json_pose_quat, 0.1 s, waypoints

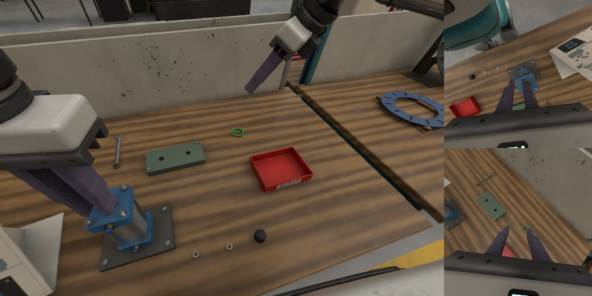R 566 -193 261, 35 35 -87, 71 -70 0, 50. L 299 138 247, 0 -1 -100, 15 99 -1, 22. Base. Camera 147 -16 499, 66 -14 -74, -20 -98 0
{"right": {"position": [0.566, -0.193, 0.261], "rotation": [0.100, -0.892, -0.371, -0.239], "gripper": 0.050}, "left": {"position": [0.299, 0.138, 0.247], "rotation": [0.001, -0.074, -0.997, 0.004], "gripper": 0.022}, "base": [0.000, 0.000, 0.000]}

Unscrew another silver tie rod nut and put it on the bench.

{"right": {"position": [0.565, -0.193, 0.261], "rotation": [0.101, -0.891, -0.372, -0.241]}, "left": {"position": [0.305, 0.178, 0.232], "rotation": [0.000, -0.375, -0.927, -0.001]}}
